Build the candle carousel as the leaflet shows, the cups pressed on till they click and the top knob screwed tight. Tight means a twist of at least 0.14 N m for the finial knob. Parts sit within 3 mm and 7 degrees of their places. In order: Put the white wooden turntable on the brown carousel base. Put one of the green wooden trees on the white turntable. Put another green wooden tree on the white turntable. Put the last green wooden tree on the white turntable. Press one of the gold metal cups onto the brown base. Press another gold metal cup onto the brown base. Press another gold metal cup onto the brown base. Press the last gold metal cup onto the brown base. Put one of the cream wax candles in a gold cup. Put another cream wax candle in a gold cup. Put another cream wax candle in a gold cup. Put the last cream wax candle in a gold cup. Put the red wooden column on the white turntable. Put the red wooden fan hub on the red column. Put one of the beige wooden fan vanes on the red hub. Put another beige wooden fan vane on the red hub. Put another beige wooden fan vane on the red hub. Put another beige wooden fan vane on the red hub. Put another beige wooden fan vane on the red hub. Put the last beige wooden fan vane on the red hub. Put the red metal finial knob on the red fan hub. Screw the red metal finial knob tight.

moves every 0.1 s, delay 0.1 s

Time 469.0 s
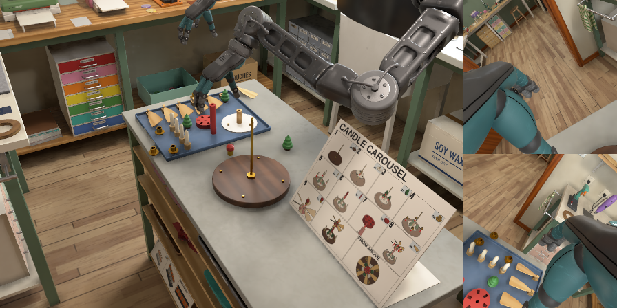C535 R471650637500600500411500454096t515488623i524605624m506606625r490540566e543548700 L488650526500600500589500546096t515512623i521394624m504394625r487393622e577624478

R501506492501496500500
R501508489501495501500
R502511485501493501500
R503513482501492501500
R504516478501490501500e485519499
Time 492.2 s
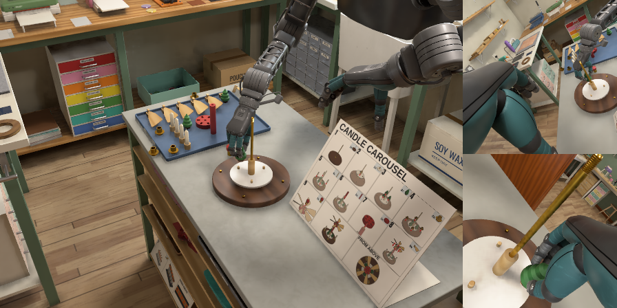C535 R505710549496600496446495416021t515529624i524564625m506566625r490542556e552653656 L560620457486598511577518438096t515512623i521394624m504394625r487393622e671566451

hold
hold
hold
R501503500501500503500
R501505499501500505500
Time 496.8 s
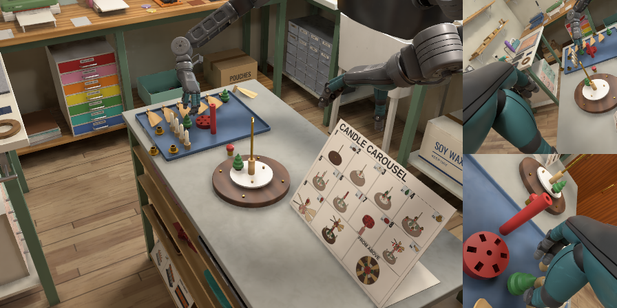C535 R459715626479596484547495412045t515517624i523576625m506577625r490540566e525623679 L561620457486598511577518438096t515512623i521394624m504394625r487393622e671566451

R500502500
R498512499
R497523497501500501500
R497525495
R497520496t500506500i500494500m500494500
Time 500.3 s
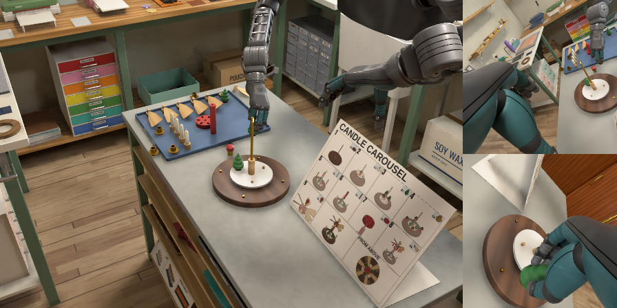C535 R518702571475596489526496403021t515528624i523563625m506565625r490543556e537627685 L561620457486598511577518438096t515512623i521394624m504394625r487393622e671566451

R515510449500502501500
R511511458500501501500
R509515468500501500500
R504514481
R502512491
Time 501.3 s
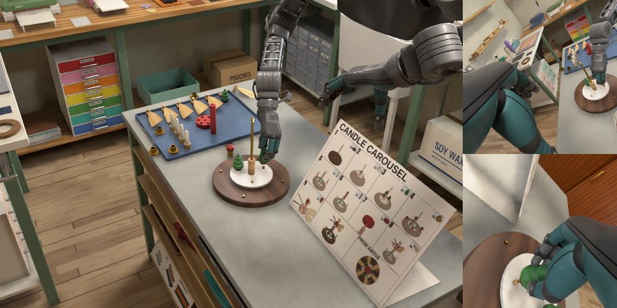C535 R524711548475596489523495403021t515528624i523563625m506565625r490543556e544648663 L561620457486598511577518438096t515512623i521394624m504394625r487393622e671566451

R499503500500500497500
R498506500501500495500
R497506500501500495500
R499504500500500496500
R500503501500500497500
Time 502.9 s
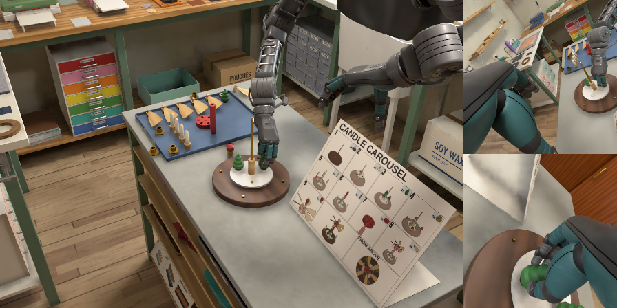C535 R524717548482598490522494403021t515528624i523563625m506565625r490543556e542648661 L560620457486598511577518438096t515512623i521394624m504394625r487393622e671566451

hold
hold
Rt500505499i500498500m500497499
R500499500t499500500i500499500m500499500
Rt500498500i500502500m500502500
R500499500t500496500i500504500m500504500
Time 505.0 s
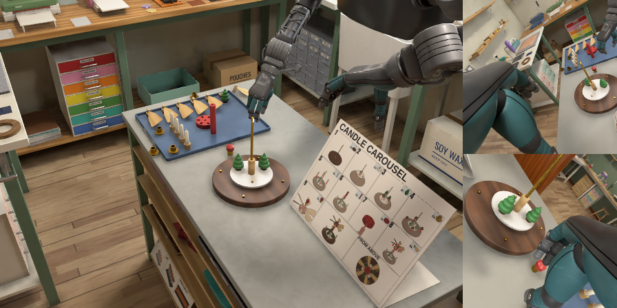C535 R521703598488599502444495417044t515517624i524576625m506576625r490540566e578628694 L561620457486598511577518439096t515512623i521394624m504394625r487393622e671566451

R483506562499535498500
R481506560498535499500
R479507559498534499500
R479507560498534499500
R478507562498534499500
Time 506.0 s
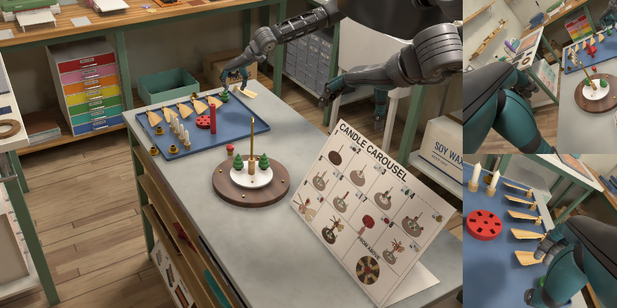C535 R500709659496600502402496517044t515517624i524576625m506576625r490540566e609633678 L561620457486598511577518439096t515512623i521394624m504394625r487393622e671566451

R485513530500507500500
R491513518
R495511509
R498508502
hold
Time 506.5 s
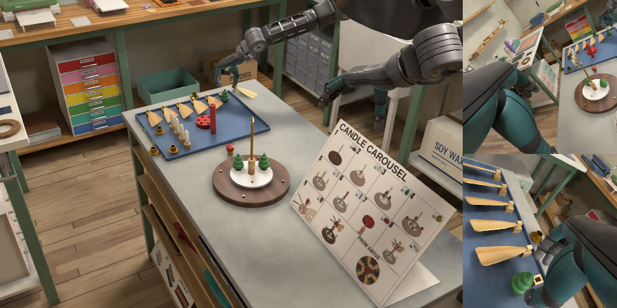C535 R493714673496600501404496529044t515517624i524576625m506576625r490540566e603636679 L560620457486598511577518439096t515512623i521394624m504394625r487393622e671566451

hold
hold
R499512500
R498523500500501500500
R499527500
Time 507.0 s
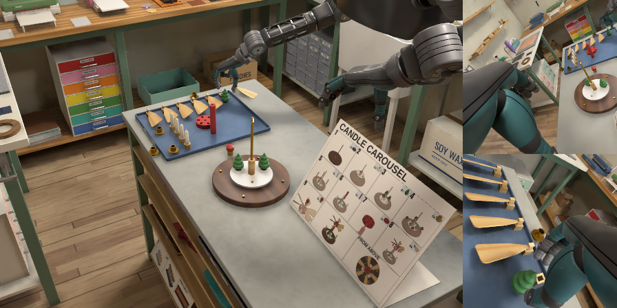C535 R493718673496600502405496529044t515517624i524576625m506576625r490540566e602637678 L560620457486598511577518439096t515512623i521394624m504394625r487393622e671566451

R500521500t500506500i500494500m500494500
R500513501t500512500i500488500m500488500
Rt500512500i500488500
Rt501504499i500499499m500498499
Rt501507498i500497499m500497498r500501498
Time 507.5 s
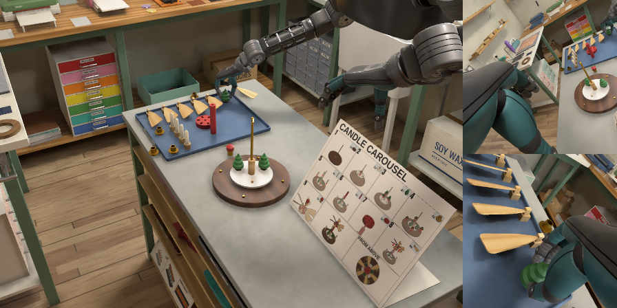C535 R492726673496600501405496530024t515527625i524566626m506566626r490540566e600641675 L560620457486598511577518438096t515512623i521394624m504394625r487393622e671566451

Rt501511497i499496499m500495498r500500497
hold
R500499500r500500497
R500495500i499495498m500494498r500500497
R499488498
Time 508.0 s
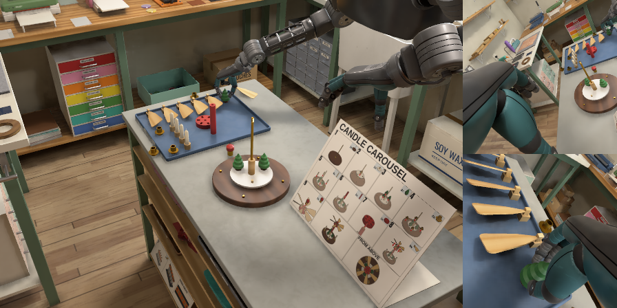C535 R492726673496600502405496530022t515529624i523566625m506566625r490540562e600641675 L561620457486598511577518438096t515512623i521394624m504394625r487393622e671566451

R499477489500499500500t501509498i500495499r500500497
R499468476500497500500
R500467461500493500500e504494505
R500470450500488500500r500501498
R499472444500483500500
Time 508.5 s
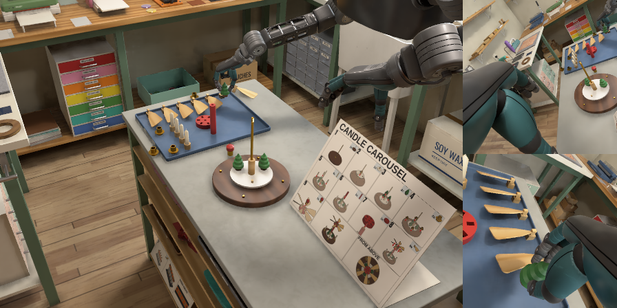C535 R492712661496600502403496524022t515529624i524566625m506565625r490540558e602638676 L561620457486598511577518439096t515512623i521394624m504394625r487393622e671566451

R499472442500478500500
R500471444500473500500r500501499
R501470444500469500500
R503469442500466500500e457479535
R505469440500465500500r500501499e448479532
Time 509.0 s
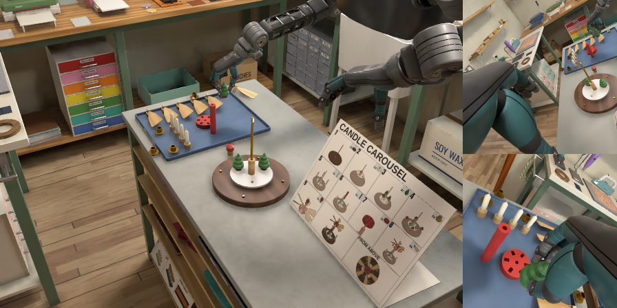C535 R492697632495600501402495479022t515529624i524566625m506565625r490542556e594634686 L561620457486598511577518438096t515512623i521394624m504394625r487393622e671566451

R506471441499465500500e442479526
R506472441499465500500
R506471441499465500500
R507470441499466500500
R509471444499466500500
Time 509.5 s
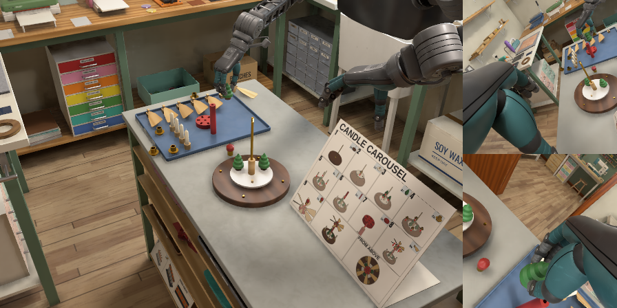C535 R495682601495600498433495426022t515529624i524566625m506565625r490543556e564624697 L560620457486598511577518438096t515512623i521394624m504394625r487393622e671566451

R511472447499467500500e445497483
R511473448499467500500e457513472
R511473446499467500500e462523461
R511471443499466500500e461525451
R512468442499466500500e459523442
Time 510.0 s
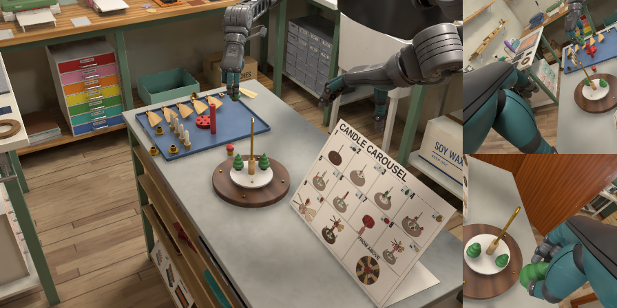C535 R501668574496600495485495401022t515529624i524566625m506565625r490543556e538626686 L561620457486598511577518438096t515512623i521394624m504394625r487393622e671566451

R515468441499466500500
R517470443499466500500
R516475447499469500500
R514482453499473500500
R512504462499473500500
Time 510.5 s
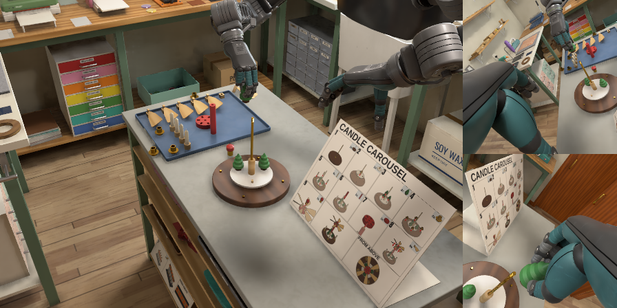C535 R509654545499600493543494410022t515529624i524566625m506565625r490543556e518635654 L560620457486598511577518438096t515512623i521394624m504394625r487393622e671566451

R510530470500472500500
R508551478500470500500
R505560484499469500500
R503564490499471500500
R502565494499474500500
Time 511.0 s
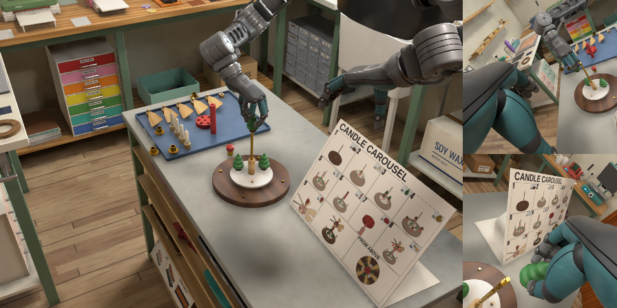C535 R513674532504600493582493443022t515529624i524566625m506565625r490543556e515636632 L560620457486598511577518438096t515512623i521394624m504394625r487393622e671566451

R500563497499480500500
R499560498499485500500
R499552499500491501500
R500543499500495501500i499494498m500496499
R500530500
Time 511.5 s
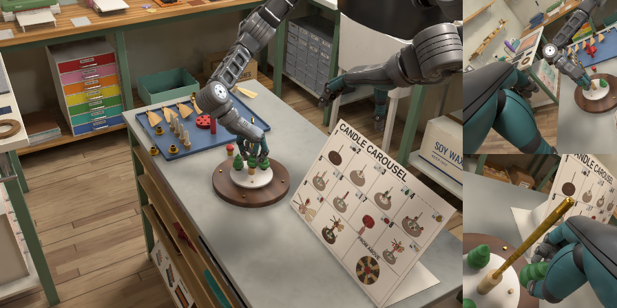C535 R513704530506600494595492469022t515529624i524566625m506565625r490543556e519639618 L561620457486598511577518438096t515512623i521394624m504394625r487393622e671566451

R500520500500499501500
R500510500
hold
hold
hold
R500503500497500500500
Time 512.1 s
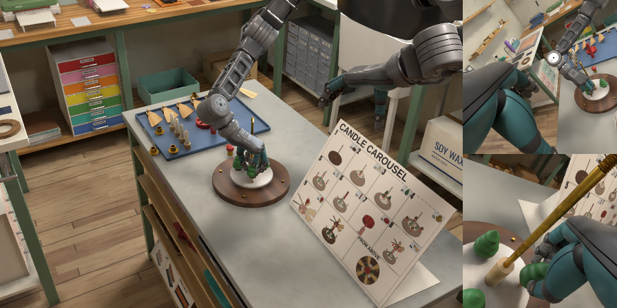C535 R513711530505600494595493470021t515529624i524565625m506565625r490543556e521640614 L561620457486598511577518438096t515512623i521394624m504394625r487393622e671566451

R500506501495500500500
R500508501
R499507500
R499506499
R499506500
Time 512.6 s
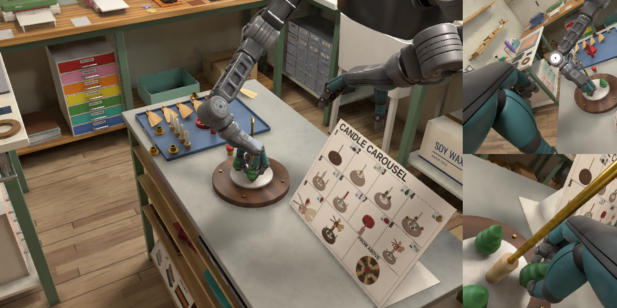C535 R513714530505599489595492471021t515529624i524565625m506565625r490543556e522641615 L561620457486598511577518439096t515512623i521394624m504394625r487393622e671566451

R500506500
R500506499
R500505499
R500502500
hold
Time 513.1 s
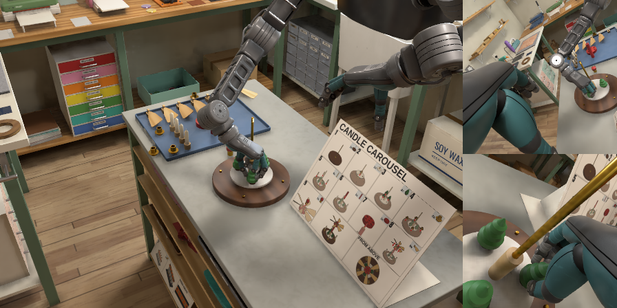C535 R513717530505599489595492471021t515529624i524565625m506565625r490543556e523641613 L561620457486598511577518438096t515512623i521394624m504394625r487393622e671566451

hold
Rt502507498i499496499m500497499
R500499500t501502500i500499500m500499500
R500498500500500499500t500499500i500501500m500501500
R500498500t499497500i500503500m500503500
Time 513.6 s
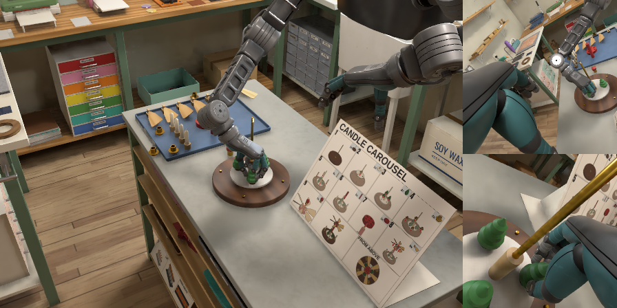C535 R513717530505599489595492471023t516528624i524566625m506565625r490543556e523641613 L561620457486598511577518438096t515512623i521394624m504394625r487393622e671566451

R500497500t499495500i500505500m500506500
R500495500t500490500i500510500m500511500r500498504
R499484502500501500500t500492500i500508500m500508500r500499505
R496473503500504500500t500499500i499500500m501500500r500499505
R489465507501514500500t500503500m500496500r500499506
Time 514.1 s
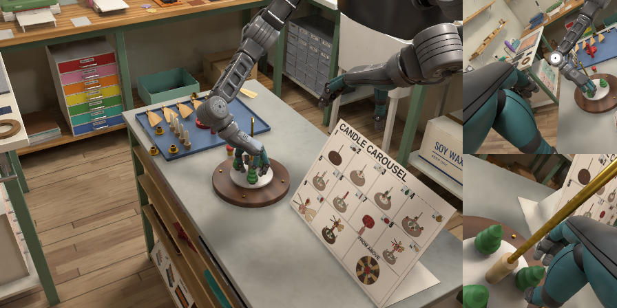C535 R513712531506599489595491470042t515519624i524575625m506575625r490542560e522641615 L561620457486598511577518438096t515512623i521394624m504394625r487393622e671566451

R480467510502524500500i500496500r500499505
R466483516503535500500r500499504
R455500520503543499500
R449510525503547499500r500500501
R447511528503548499500
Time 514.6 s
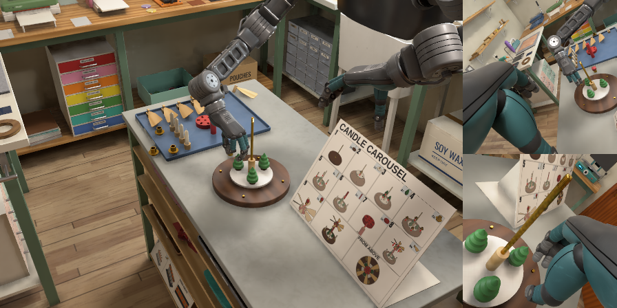C535 R497703538501600492564493424034t515522624i524571625m506571625r490540565e521642632 L561620457486598511577518439096t515512623i521394624m504394625r487393622e671566451

R448512531502548498500
R450512534502545498500e508499531
R451512538501532499500
R451511540500517500500
R454513543500507500500
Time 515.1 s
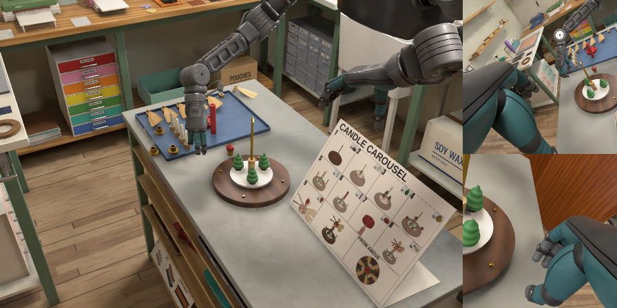C535 R471709556500600496499496400034t515522624i524571625m506571625r490540566e524642648 L561620457486598511577518439096t515512623i521394624m504394625r487393622e671566451

R457513545
R461512546
R465511543
R474513536
R482515526
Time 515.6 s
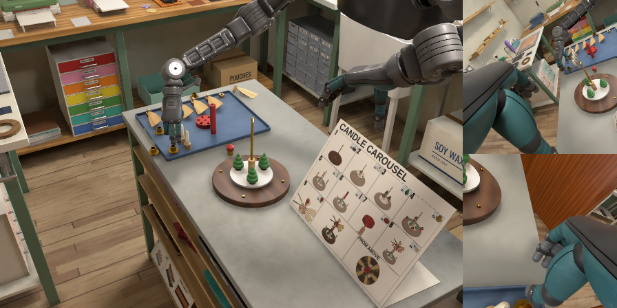C535 R451715579500600496496496400034t515522624i524571625m506571625r490540566e520638649 L560620457486598511577518439096t515512623i521394624m504394625r487393622e671566451

R490515515
R495513506
R498508501
hold
hold
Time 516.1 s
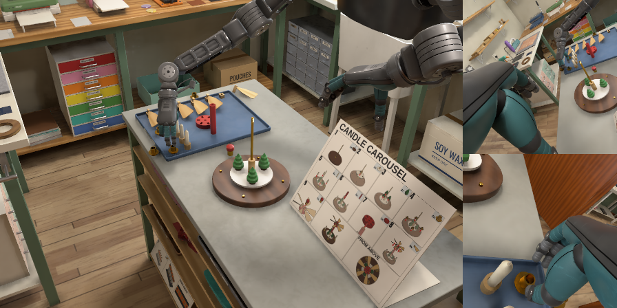C535 R447721584500600496496496400034t515522624i524571625m506571625r490540566e518638645 L561620457486598511577518438096t515512623i521394624m504394625r487393622e671566451

hold
R500508500
R500515500
R500517499
R500513499500500501500t500505500i500495500m500494500
R500508500t500511500i500489500m500489500
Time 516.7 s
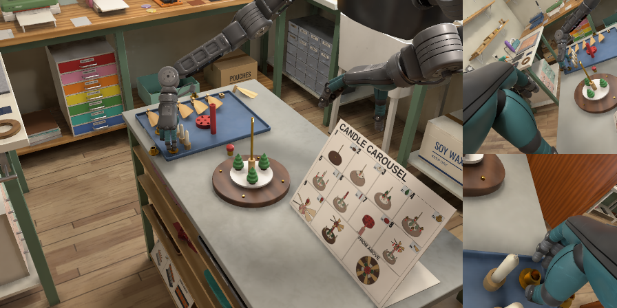C535 R447726584500600496496496400034t515522624i524571625m506571625r490540566e518638641 L561620457486598511577518438096t515512623i521394624m504394625r487393622e671566451

R501504500t500511500i500489500
Rt500503499i499499499m500499499
Rt500502500i500497500m500497500
Ri500498500
Rt500506499i500495500m500495499r500500498
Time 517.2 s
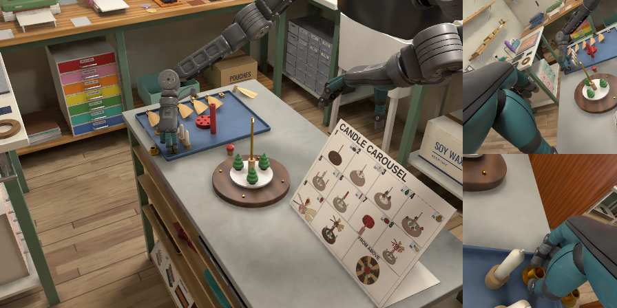C535 R447728584499600496496496400017t515531624i524563625m506563625r490540566e518638639 L560620457486598511577518438096t515512623i521394624m504394625r487393622e671566451

Rr500500497
R499495500
R500488500t500507498i499496499m500496499r500500497
R503475498500501500500t500508498m500495499r500500497
R509466494501502500500m500494498
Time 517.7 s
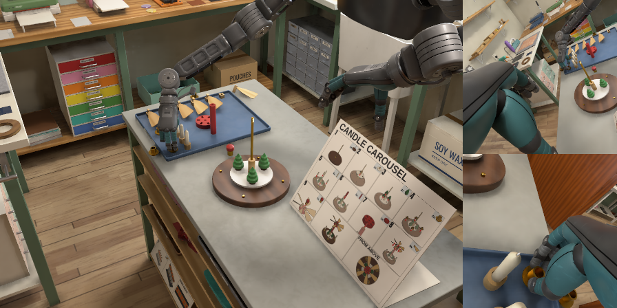C535 R447726584499600496496496400012t515533624i524559625m506560625r490540563e518638641 L560620457486598511577518439096t515512623i521394624m504394625r487393622e671566451

R521468483501504500500t501509498i499496499r500500497
R534477472500507500500t501510497i499495498e515503529
R544488465499508499500r500501497e517505522
R546494464499508500500t500510497
R546498462499509500500i499496499r500501498
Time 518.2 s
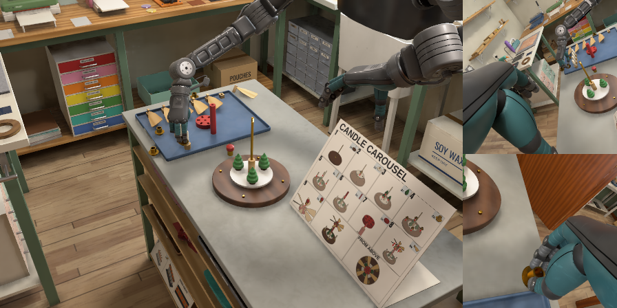C535 R460713574498600497487497401011t516533624i524558625m506560625r490541558e525639656 L561620457486598511577518439096t515512623i521394624m504394625r487393622e671566451

R546500461499509500500r500501499
R542503464499508499500
R537505469500507499500
R530507475500505500500
R524508480t500505498i500497499m500496498r500501499
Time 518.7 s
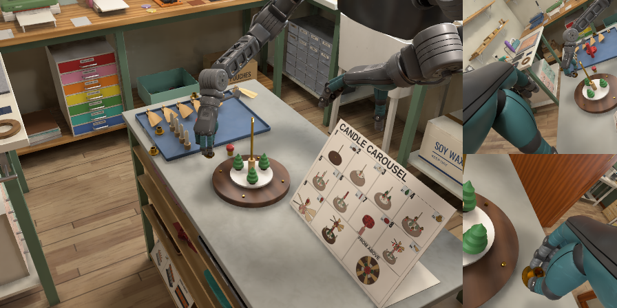C535 R482713555498600497473496404011t515533624i523559625m506560625r490542556e534646654 L561620457486598511577518438096t515512623i521394624m504394625r487393622e671566451

R515510488500501500500r500501500
R507509494t499505499r500500501
R502506498t500508498
Rt500510497
Rt500510497r500500499
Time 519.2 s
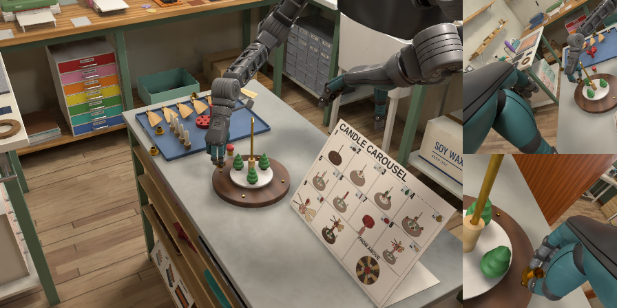C535 R489718549498600497470496405012t515532624i524558625m506559625r490543557e538650650 L561620457486598511577518438096t515512623i521394624m504394625r487393622e671566451

Rm500495498
Rt500508498i499496499
R500503500502500499500
R500506500503500497500
R500506499503500497500
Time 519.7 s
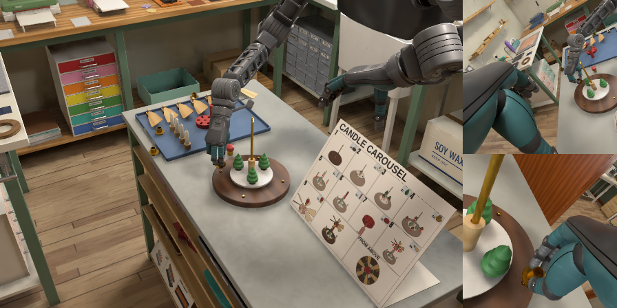C535 R489718549499600498470497405012t515533624i524558625m507560625r490543556e538650650 L561620457486598511577518439096t515512623i521394624m504394625r487393622e671566451

R500505499503500498500
hold
Rt500507498i499498499
Rm499496498
hold
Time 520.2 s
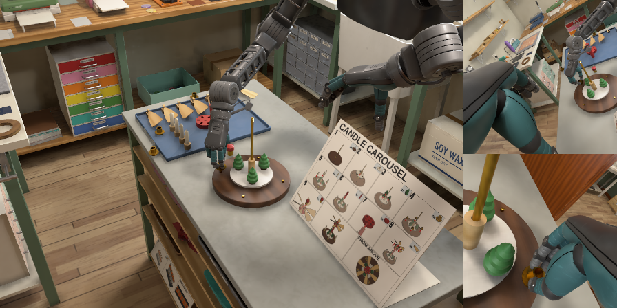C535 R489720549502600501470502405012t515533624i524558625m507560625r490543556e537650647 L561620457486598511577518438096t515512623i521394624m504394625r487393622e671566451

Ri500497499
R499501500498500500500t500508498m500495499
R499503500497500501500t500509498i500496499
R500504501
R500505500m500495498
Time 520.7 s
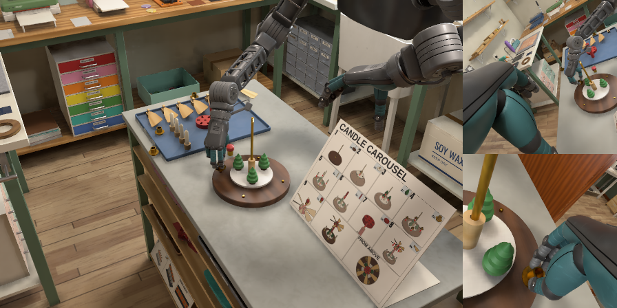C535 R489721549501600499470500405011t515533624i524559625m506560626r490543556e537650648 L560620457486598511577518439096t515512623i521394624m504394625r487393622e671566451

R500506500499500500500t500507498i499498499
R500508500t500505498m500496498
Rt500503499i499499500m500497499r500500502
R500503500r500499503
R500499501t500508498i500498500m500497499
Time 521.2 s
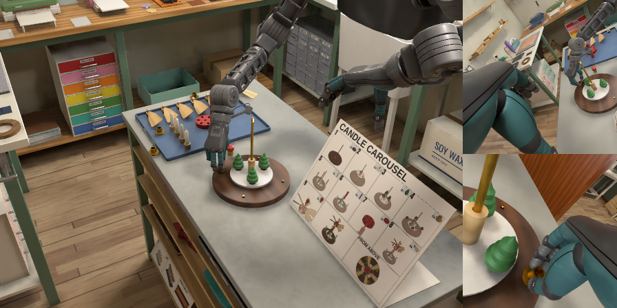C535 R489723549501600498470498405012t515532624i524559625m506559625r490543556e538650647 L561620457486598511577518438096t515512623i521394624m504394625r487393622e671566451

R501496501t500510497i499496499m500496498r499500500
R501496500t500508498i499497499r500501498
hold
hold
Rt501506498
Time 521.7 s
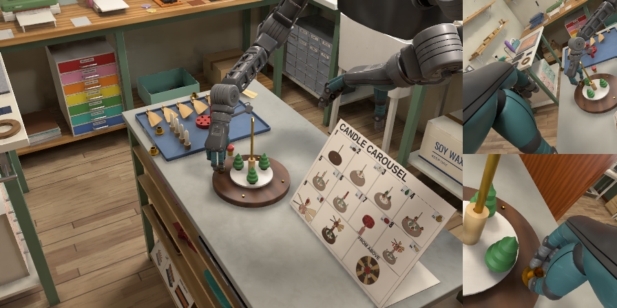C535 R489723549501600498470498405012t515533624i524559626m506560626r490543557e538650648 L560620457486598511577518438096t515512623i521394624m504394625r487393622e671566451

Rt501505499i500498499m500497499
R500499500t500502500i500499500m500499500
Rt500499500i500501500m500501500
Rt500497500i500504500m500503500
Rt500495500i500506500m500505500
R500499501t500489500i500512500m500512499r500498504
R499496501t500493500i500509500m500509499r500498506
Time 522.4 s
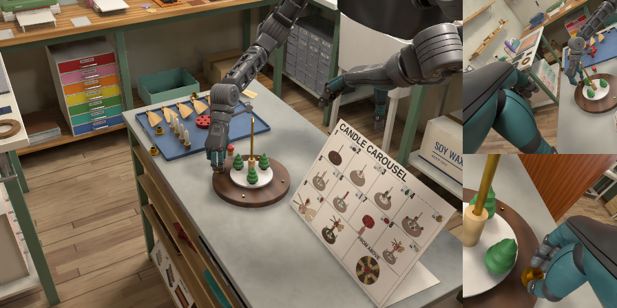C535 R489722549501600498470498405021t515528624i524564626m506564626r490543557e538650648 L561620457486598511577518439096t515512623i521394624m504394625r487393622e671566451

R497488501r500498507
R493481503500503500500m500501500r500499505
R478482512500513500500r500500503
R463489521500526500500r500500502
R453495527500539500500
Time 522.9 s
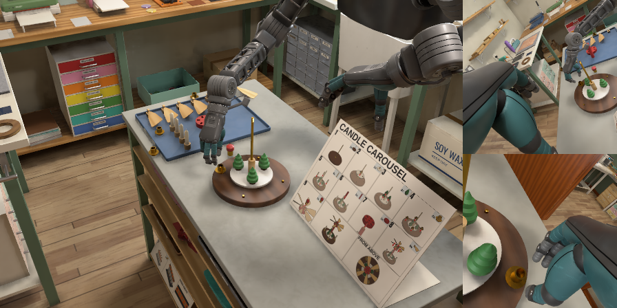C535 R483716552501600498459498409034t515522624i524571625m506572625r490540565e538649650 L561620457486598511577518439096t515512623i521394624m504394625r487393622e671566451

R452499527500548501500
R451502527500553501500
R449503527501554501500
R448504528501554501500e495503459
R449503527502554502500e472492467
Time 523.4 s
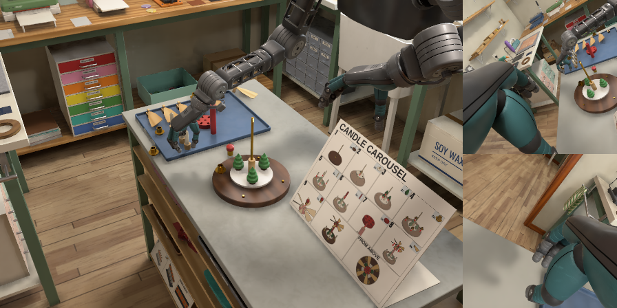C535 R457716567499600498404499473034t515522624i524571625m506572625r490540566e548656639 L561620457486598511577518438096t515512623i521394624m504394625r487393622e671566451

R449503527502552502500e456482471
R453504524502547502500e451475469
R460506522502535501500e459475471
R468508519501522501500e470478473
R481511511500511500500e482485480
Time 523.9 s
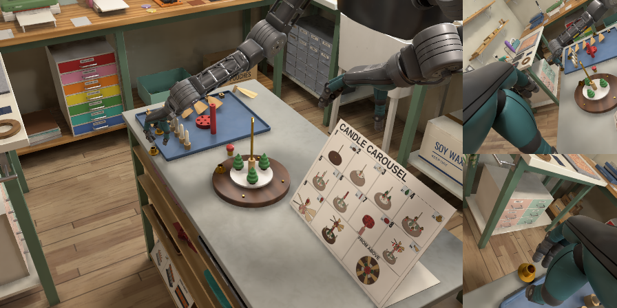C535 R434718580497600502412497548034t515522624i524571625m506572625r490540566e529647623 L560620457486598511577518438096t515512623i521394624m504394625r487393622e671566451

R490510505
R496507502501501500500
hold
hold
hold
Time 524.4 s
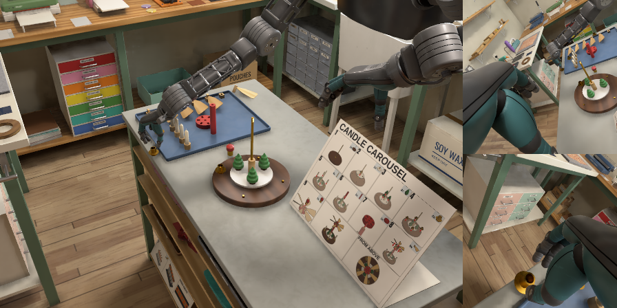C535 R430722582497600502416496554034t515522624i524571625m506572625r490540566e523642617 L560620457486598511577518438096t515512623i521394624m504394625r487393622e671566451

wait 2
R500508500500500501500
R500516500
R500518499
R500513498t500506500i500494500m500494500
R500508499t500512500i500488500m500488500
